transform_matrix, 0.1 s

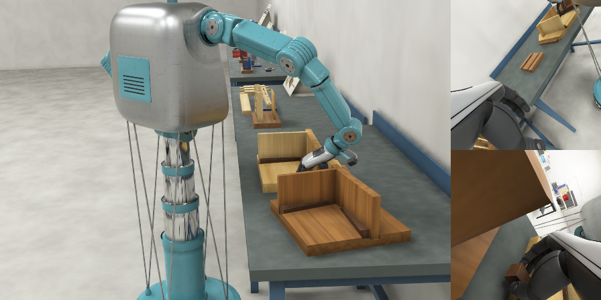R 113 -540 43, 25 24 -94, -65 76 2, 25, tips 16 25 124, 21 64 126, 5 64 125. L 381 400 216, 0 0 -100, -42 91 0, 52, tips 16 -13 124, 21 -80 125, 4 -80 125. Base. Camera -1233 -1508 679, 67 68 -30, 70 -71 -4
right matrix: -0.721 -0.645 0.252 0.113 -0.599 0.764 0.242 -0.540 -0.348 0.023 -0.937 0.043; gripper: 0.025; thumb: 0.016 0.025 0.124; index: 0.021 0.064 0.126; middle: 0.005 0.064 0.125
left matrix: -0.906 -0.424 -0.001 0.381 -0.424 0.906 0.002 0.400 0.000 0.002 -1.000 0.216; gripper: 0.052; thumb: 0.016 -0.013 0.124; index: 0.021 -0.080 0.125; middle: 0.004 -0.080 0.125
base: 0.000 0.000 0.000

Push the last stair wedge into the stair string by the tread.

right matrix: -0.721 -0.645 0.252 0.113 -0.599 0.764 0.242 -0.541 -0.348 0.023 -0.937 0.044; gripper: 0.046; thumb: 0.016 0.012 0.124; index: 0.021 0.079 0.125; middle: 0.005 0.078 0.125
